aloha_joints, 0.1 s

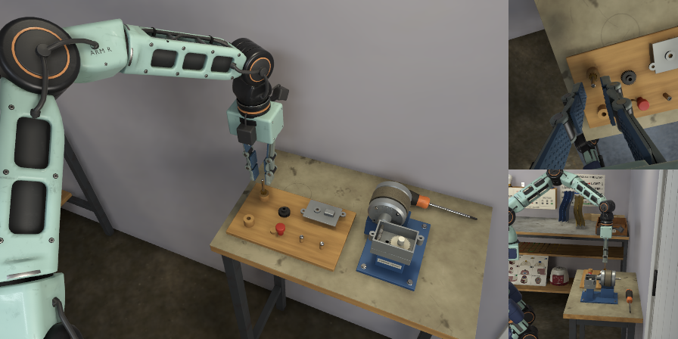R joints -14 51 -51 88 42 62 -29, 558 -180 88, 1 -1 -100, -30 -95 1, 24. Torso joints 330. Base. Camera -95 -310 773, 69 15 -71, 14 -99 -8
[-0.241, 0.883, -0.890, 1.530, 0.738, 1.079, -0.515, 0.18, 0.330, 0.000, 0.000, 0.000]

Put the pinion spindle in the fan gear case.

[-0.231, 0.902, -0.869, 1.543, 0.753, 1.044, -0.527, 0.18, 0.330, 0.000, 0.000, 0.000]
